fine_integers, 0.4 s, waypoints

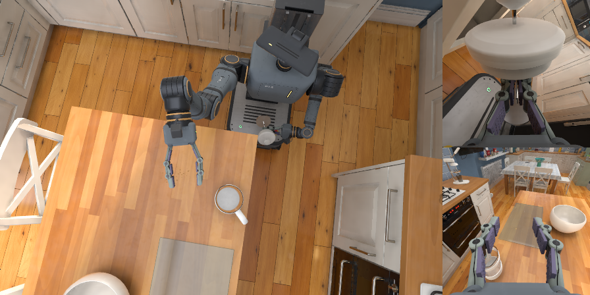R 595 -269 1337, 93 24 -26, 25 -97 0, 58. L 210 20 499, 3 -97 -25, -58 -22 79, 4. Camera 625 -173 2062, -17 -3 -98, -16 99 0
59454,-26933,133662,-23573,-3067,-18104,5814,20952,2034,49859,17683,-5385,4577,362

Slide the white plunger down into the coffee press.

59449,-26954,133661,-23577,-3069,-18105,5815,21845,2292,50586,17149,-7565,6358,0
